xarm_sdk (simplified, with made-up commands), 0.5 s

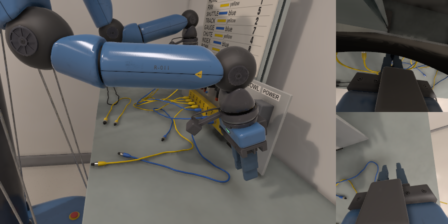R 633 -223 104, 37 6 -93, 16 -99 0, 25. L 565 355 183, 18 4 -98, 24 -97 0, 11. Base. Camera 429 -582 362, 6 92 -38, 99 -1 12
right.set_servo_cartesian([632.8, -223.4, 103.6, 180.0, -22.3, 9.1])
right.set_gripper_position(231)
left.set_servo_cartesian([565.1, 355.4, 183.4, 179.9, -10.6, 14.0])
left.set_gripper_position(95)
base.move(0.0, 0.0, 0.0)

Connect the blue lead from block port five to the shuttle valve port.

right.set_servo_cartesian([632.2, -223.7, 103.9, 180.0, -22.3, 9.1])
left.set_servo_cartesian([564.1, 354.8, 184.1, 179.9, -10.6, 14.0])
left.set_gripper_position(213)
base.move(-0.5, -0.2, 0.0)
